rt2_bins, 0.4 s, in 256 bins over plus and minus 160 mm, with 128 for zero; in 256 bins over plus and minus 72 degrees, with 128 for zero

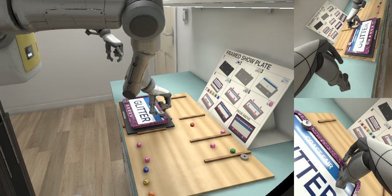R 580 19 45, 0 0 -100, 94 35 0, 16, tips 16 28 122, 18 73 123, 7 47 80, -11 43 71. L 431 388 211, 0 0 -100, -71 71 0, 18, tips 16 -27 122, 17 -75 124, 7 -47 80, -11 -43 72. Base. Camera 364 -862 500, 17 91 -39, 98 -21 -7

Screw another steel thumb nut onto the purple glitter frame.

0 123 108 128 128 128 128 216 128 126 128 128 128 128 128 128 128 128 128 128 128 128 128 128 128 128 211 128 128 128 128 128 128 128 128 128 128 128 128 128 128 128
